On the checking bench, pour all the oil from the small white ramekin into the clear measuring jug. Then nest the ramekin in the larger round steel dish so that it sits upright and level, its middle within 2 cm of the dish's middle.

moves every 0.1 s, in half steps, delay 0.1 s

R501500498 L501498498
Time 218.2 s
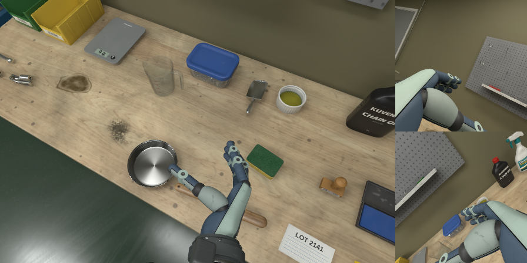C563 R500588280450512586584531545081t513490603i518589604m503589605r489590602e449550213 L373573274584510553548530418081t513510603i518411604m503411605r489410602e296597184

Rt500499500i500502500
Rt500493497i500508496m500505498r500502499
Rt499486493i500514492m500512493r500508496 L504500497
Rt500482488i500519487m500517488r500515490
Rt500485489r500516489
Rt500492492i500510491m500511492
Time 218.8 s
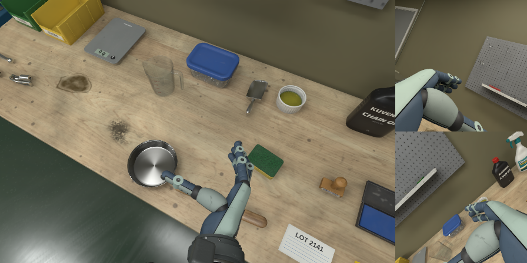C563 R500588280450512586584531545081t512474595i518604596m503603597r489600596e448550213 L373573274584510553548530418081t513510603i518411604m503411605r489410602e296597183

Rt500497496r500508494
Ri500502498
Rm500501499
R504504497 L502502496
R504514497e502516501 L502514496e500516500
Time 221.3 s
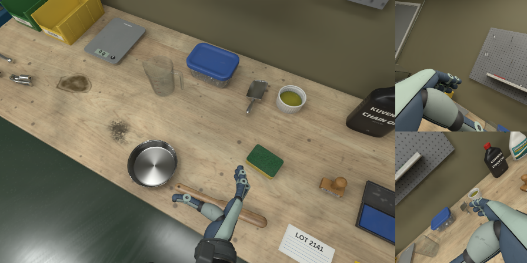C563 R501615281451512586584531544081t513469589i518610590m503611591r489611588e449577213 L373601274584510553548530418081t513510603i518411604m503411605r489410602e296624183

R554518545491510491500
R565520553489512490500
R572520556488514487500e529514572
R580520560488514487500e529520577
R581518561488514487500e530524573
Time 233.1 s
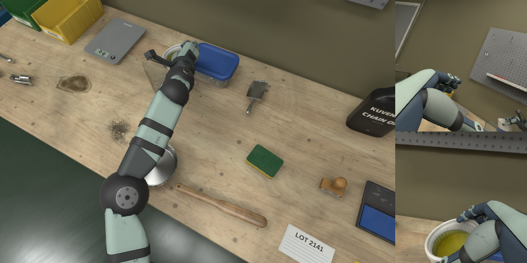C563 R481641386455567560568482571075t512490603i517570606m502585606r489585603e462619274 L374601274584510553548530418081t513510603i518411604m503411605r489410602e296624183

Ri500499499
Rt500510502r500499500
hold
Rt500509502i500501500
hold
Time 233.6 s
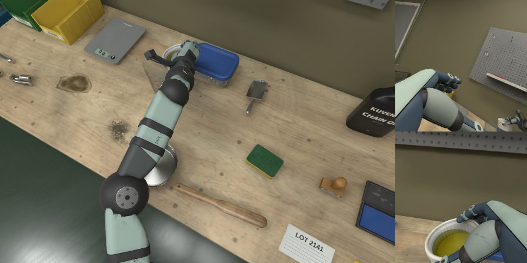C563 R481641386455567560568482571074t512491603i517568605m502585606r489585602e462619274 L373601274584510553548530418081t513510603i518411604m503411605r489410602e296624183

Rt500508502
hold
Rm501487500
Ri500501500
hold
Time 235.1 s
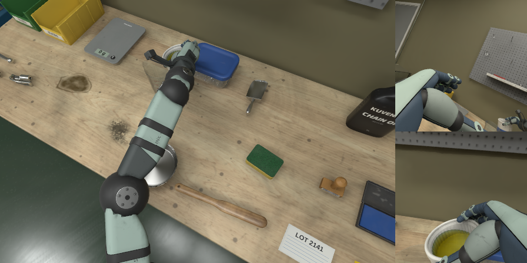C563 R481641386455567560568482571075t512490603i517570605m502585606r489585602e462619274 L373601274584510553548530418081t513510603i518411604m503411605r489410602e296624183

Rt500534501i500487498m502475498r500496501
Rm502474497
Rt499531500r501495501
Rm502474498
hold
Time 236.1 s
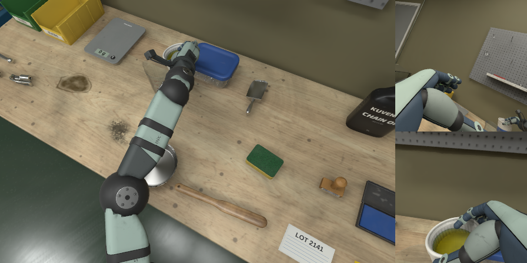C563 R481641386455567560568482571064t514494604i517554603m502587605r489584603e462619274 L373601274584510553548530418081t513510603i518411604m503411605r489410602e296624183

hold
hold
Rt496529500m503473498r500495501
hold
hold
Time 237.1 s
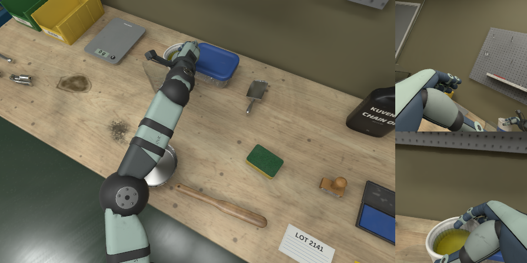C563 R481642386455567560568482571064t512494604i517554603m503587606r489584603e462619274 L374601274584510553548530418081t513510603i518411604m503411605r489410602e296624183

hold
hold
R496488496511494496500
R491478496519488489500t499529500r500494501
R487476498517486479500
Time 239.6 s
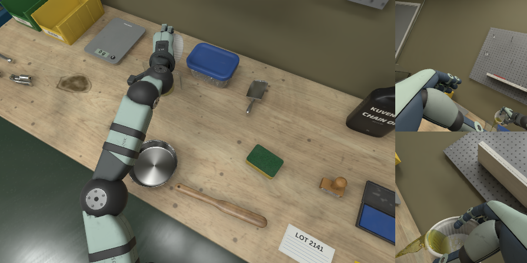C563 R472637388506577563496437578064t514494604i517554603m503587606r489584603e449627275 L373601274584510553548530418081t513510603i518411604m503411605r489410602e296624183

R487504496506492470500
R484504496509490469500
R484506496510490467500
R483502494510490467500
R482500491510490467500e475532496
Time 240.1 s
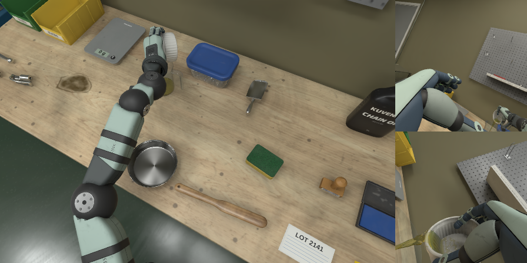C563 R468639389522569569471437572064t514494604i517554603m503587606r489583603e442632274 L373601274584510553548530418081t513510603i518411604m503411605r489410602e296624183

R483498489511490465500
R483500489513490466500
R485500490513490466500t496530500m502470497r501495501
R487504491512492468500
R490502493511494474500
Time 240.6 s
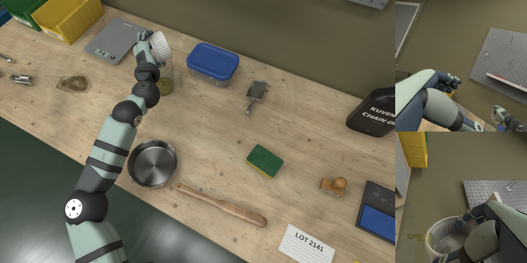C563 R463639387534552578445444562064t514494604i517554603m503587606r489583603e434640272 L373601274584510553548530418081t513510603i518411604m503411605r489410602e296624183

R495500493510494480500m501471498
R498500495507496486500
R498500495505496489500
R497500496504496493500
R497500496504498493500
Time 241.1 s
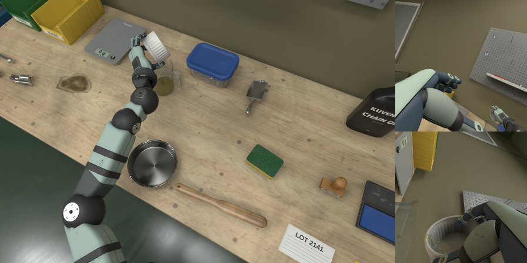C563 R461639386538540583433450554064t514494604i517554603m504587606r490583603e431645271 L373601274584510553548530418081t513510603i518411604m503411605r489410602e296624183

R498500495504498491500
R498500495504498491500
R498500495504498493500
R499498493504498493500
R500498496504498493500
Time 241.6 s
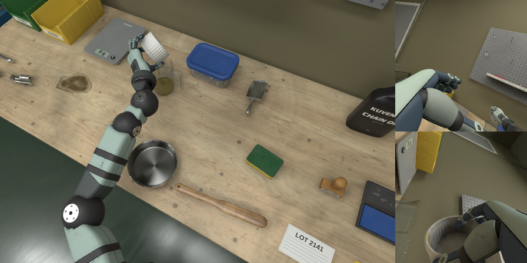C563 R460640386539534586428454551064t514494604i517554603m504587606r490583603e430646270 L373601274584510553548530418081t513510603i518411604m503411605r489410602e296624183

R501500498503498495500
R501500498504498496500
hold
R500498496
hold
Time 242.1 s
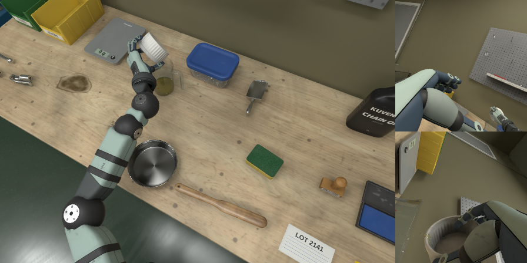C563 R460640386539530587425456549064t514494604i517554603m504587606r490583603e430648270 L373601274584510553548530418081t513510603i518411604m503411605r489410602e296624183

hold
hold
hold
hold
R504498497
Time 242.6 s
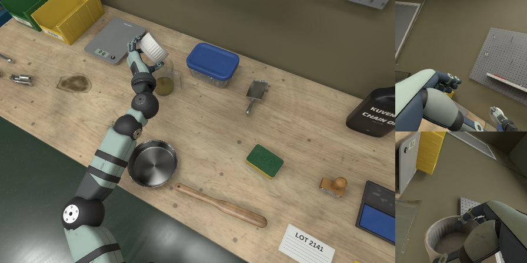C563 R460640385539530587425455549064t514494604i517554603m504587606r490583603e430648270 L373601274584510553548530418081t513510603i518411604m503411605r489410602e296624183

hold
hold
hold
hold
hold
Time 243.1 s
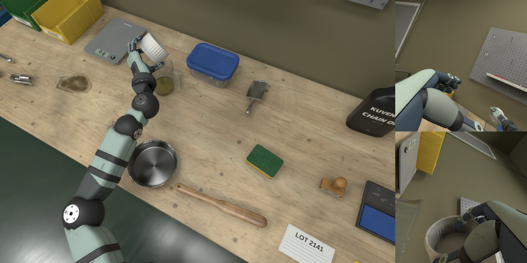C563 R460640385539530587425455549064t514494604i517554603m504587606r490583603e430648270 L373601274584510553548530418081t513510603i518411604m503411605r489410602e296624183

hold
hold
hold
hold
hold
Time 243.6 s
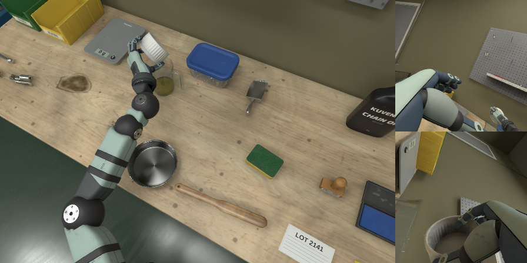C563 R460640385539530587425455549064t514494604i517554603m504587606r490583603e430648270 L373601274584510553548530418081t513510603i518411604m503411605r489410602e296624183

hold
hold
hold
Rr501496501
R504498497e502476501
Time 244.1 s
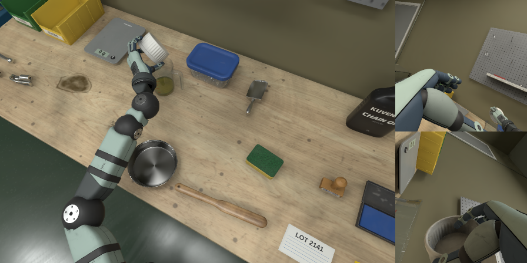C563 R460640385539530587425455549064t514494604i517554603m504587606r490583603e430648270 L373601274584510553548530418081t513510603i518411604m503411605r489410602e296624183

Re501448498
Re502446496
Re506448496
Re511448496
Re516450499
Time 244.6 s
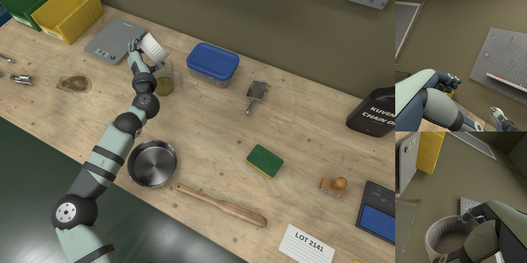C563 R460640385539530587425455549064t514494604i517554603m504587606r490584603e430637269 L373601274584510553548530418081t513510603i518411604m503411605r489410602e296624183

Re521450499
Re523454498
Re528454498
Re533456501
Re536460500
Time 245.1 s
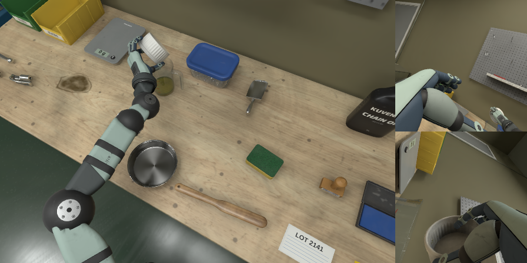C563 R460640385539530587425455549064t514494604i517554603m504587606r490584603e435623268 L373601274584510553548530418081t513510603i518411604m503411605r489410602e296624183

Re540462500
Re544464502
R503496499496500503500e542470501
R506492501494504513500e532480503
R510490503489506521500
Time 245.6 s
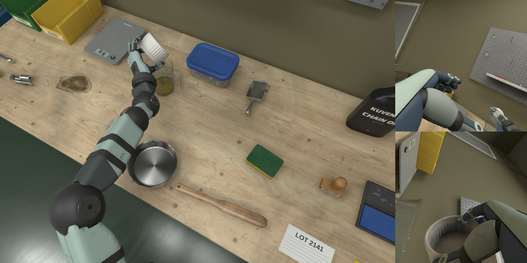C563 R461640386539531587425455550064t514494604i517554603m504587606r490584603e445612267 L373601274584510553548530418081t513510603i518411604m503411605r489410602e296624183

R514490503487508530500
R516490504486510533500
R515490505486510533500
R515492505487510534500
R518494504489510535500
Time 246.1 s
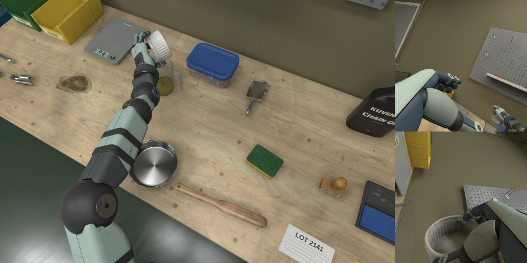C563 R463639387536549580441445560064t514494604i517554603m504587606r490584603e452609267 L373601274584510553548530418081t513510603i518411604m503411605r489410602e296624183

R521494504490510533500
R520496501490510533500
R518496500489510535500
R518494500490510533500
R519490498492510534500
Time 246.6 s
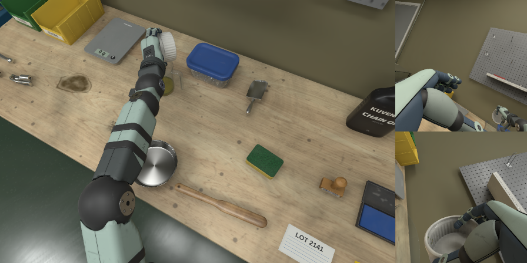C563 R468639388522568570469437571064t514494604i517554603m504587606r490584603e460608268 L373601274584510553548530418081t513510603i518411604m503411605r489410602e296624183

R518490496495512533500
R513490491499514533500
R506488483504518531500
R499488470508520529500
R496490460512522526500
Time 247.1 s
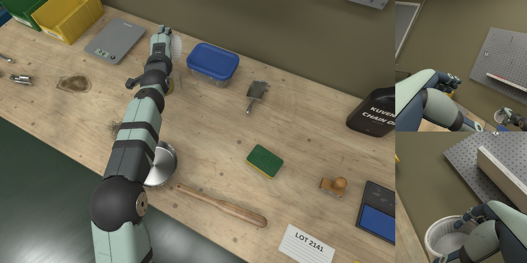C563 R471637387508575565499434575064t514494604i517554603m504587606r490584603e464605267 L374601274584510553548530418081t513510603i518411604m503411605r489410602e296624183

R495494453512522526500
R496494446511522528500
R494494441511522528500
R494496436511522528500
R491498433510522530500
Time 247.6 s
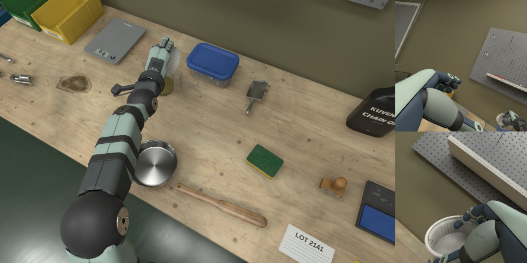C563 R470636375503569572531431565064t514494604i517554603m504587606r490584603e460595258 L373601274584510553548530418081t513510603i518411604m503411605r489410602e296624183

R491500433509522527500
R491502433509522527500
R490506430511522528500
R491508428510522530500e472488470
R492508427510522530500e471490472
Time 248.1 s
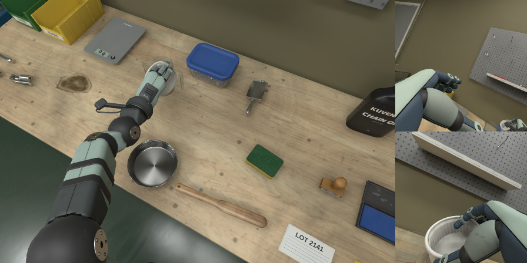C563 R467636357501563578561438549064t513494604i517554603m504587606r490584603e456588248 L373601274584510553548530418081t513510603i518411604m503411605r489410602e296624183

R493510425510524530500e480490477
R490514426511524528500t499530500m500471497r501496501e487494482
R489518428511524528500e481498484
R490522430508522529500e475498483
R490526430510522530500
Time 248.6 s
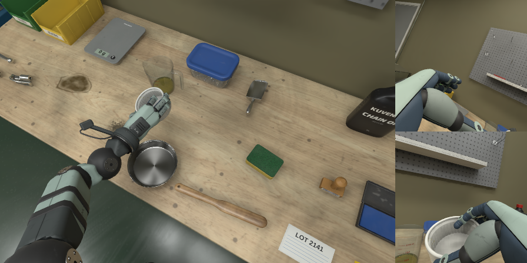C563 R464639338502555584584453529064t513494604i517554603m503587606r490584604e451585241 L373601274584510553548530418081t513510603i518411604m503411605r489410602e296624183

R491528433510524530500
R492530440510524530500
R494536445508522529500
R495542448507520526500
R495546453506516519500
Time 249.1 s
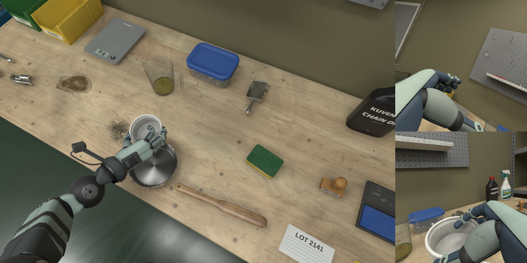C563 R461647321505548588597476507064t513494604i517554603m503587606r490584604e444586237 L373601274584510553548530418081t513510603i518411604m503411605r489410602e296624183

R494544459504508511500
R496542469
R502534479
R504518488
hold
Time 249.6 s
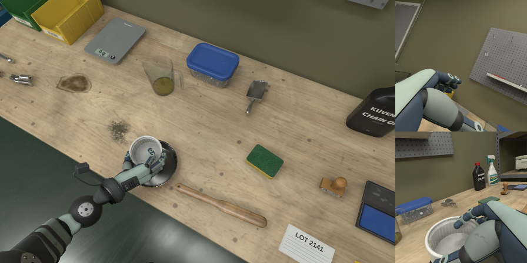C563 R459658311507545589599485499064t513494604i517554603m503587606r490584604e438589239 L373601274584510553548530418081t513510603i518411604m503411605r489410602e296624183

hold
R504518496496502500500
R505536494489502499500
R504542496489502499500m501471498r500497501
R504540497491502500500
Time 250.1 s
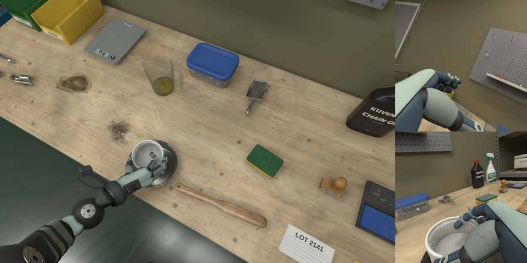C563 R460663311508549587599485499064t513494604i517554603m503587606r490584604e437591241 L373601274584510553548530418081t513510603i518411604m503411605r489410602e296624183

R504532497
R503520495
R503512495
R502508496
hold
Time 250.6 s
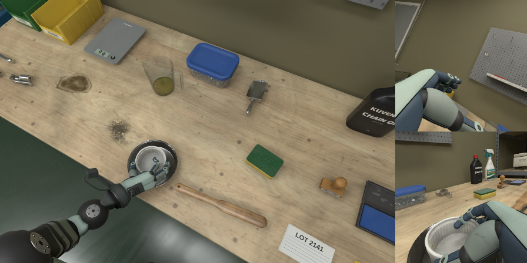C563 R460671310509552585599485499064t513494604i517554603m503587606r489584604e434595245 L373601274584510553548530418081t513510603i518411604m503411605r489410602e296624183

hold
hold
R503500499500500500500
hold
hold
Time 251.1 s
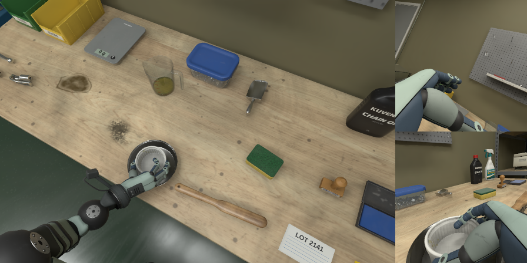C563 R460671310509552585599485499064t514494604i517554603m504587606r490584604e434596245 L373601274584510553548530418081t513510603i518411604m503411605r489410602e296624183

hold
Rt498518501m500482500r500498500
Rt500503501m500497501r500499500
Rt500499500i500501500m500501500r500501500
hold
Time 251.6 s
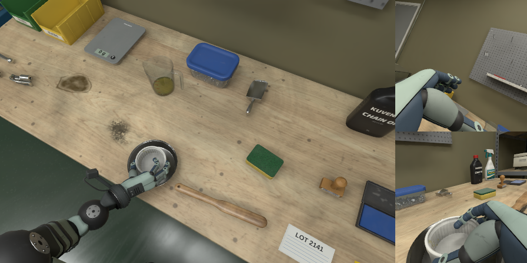C563 R460671310509552585599485499065t515494604i517554603m504588606r489585604e434596245 L373601274584510553548530418081t513510603i518411604m503411605r489410602e296624183

Rt499500500i500502500r500501500
Ri500502500m500500499r500502499
Rt500498500i500503500m500502499r500503499
Rt500498500m500502499r500502499
Rt500498500r501500500
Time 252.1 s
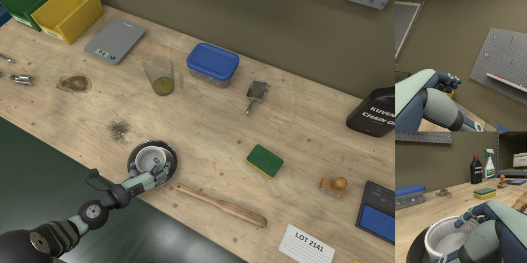C563 R460671310509552585599485499070t514491603i517557603m504590605r489587603e434596245 L373601274584510553548530418081t513510603i518411604m503411605r489410602e296624183

Rm500499500r500498501
Rt500499499i500502500m500501499r500499500
R504498497t499497499i500511502m500505497r500507497
R504496497499500502500t499499499i500515502
R503494499t499497499i500520502m500507496r500509495
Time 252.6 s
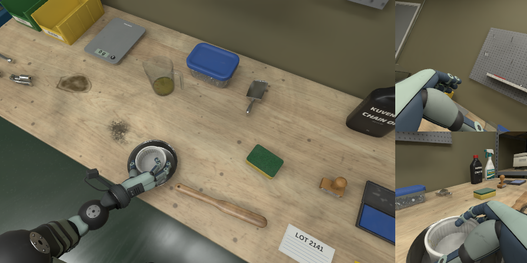C563 R460671310509552585599485499076t514488603i517561604m504592603r490588603e434596245 L373601274584510553548530418081t513510603i518411604m503411605r489410602e296624183

R503492499t499500500i500516500m500503498r500505497
R503492499t499497498i500515498m500505497r500507496
R503490499t500494496i500515495m500507495r500509495
R504480497t501491494i500514494m500510493r500510493
R504466496498500499500t500497498i500506498m500503498r500503498
